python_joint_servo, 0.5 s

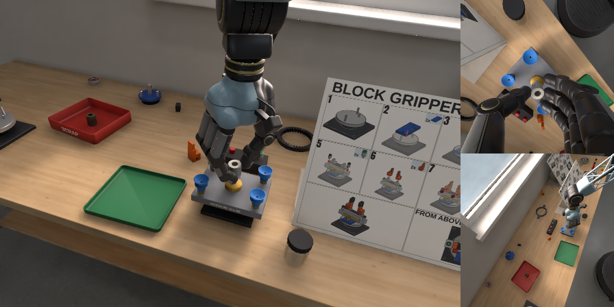R joints 33 38 44 106 -34 50 -103, 700 0 125, 1 0 -100, -66 75 0, 21, tips 0 -23 176, 30 19 177, 0 22 179, -30 19 177. Torso joints 505. Camera 283 -93 473, 77 19 -61, 29 -96 6
arm.servo_j([0.577, 0.661, 0.773, 1.851, -0.595, 0.868, -1.806])
arm.gripper.move(0.021)
arm.move_thumb(0.000, -0.023, 0.176)
arm.move_index(0.030, 0.019, 0.177)
arm.move_middle(0.000, 0.022, 0.179)
arm.move_ring(-0.030, 0.019, 0.177)
torso.move(0.505)

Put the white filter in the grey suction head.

arm.servo_j([0.568, 0.675, 0.760, 1.856, -0.607, 0.851, -1.796])
arm.gripper.move(0.007)
arm.move_thumb(0.000, -0.019, 0.174)
arm.move_middle(0.000, 0.016, 0.177)
